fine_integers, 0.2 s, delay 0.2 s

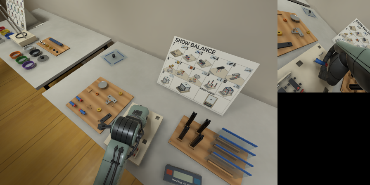R 482 298 70, 0 0 -100, 80 60 0, 2, tips 22 40 128, 24 70 130, 8 53 78, -13 51 69. Base. Camera 347 68 661, 34 50 -79, 80 -60 -3
48202,29839,7000,14097,28046,55,208,2217,4035,12805,2438,6960,12975,801,5346,7817,-1331,5060,6898,0,0,0

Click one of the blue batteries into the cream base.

46260,27274,6851,15661,27210,69,0,2252,4288,12690,2438,6686,12860,801,5357,7821,-1329,5063,6889,0,0,0
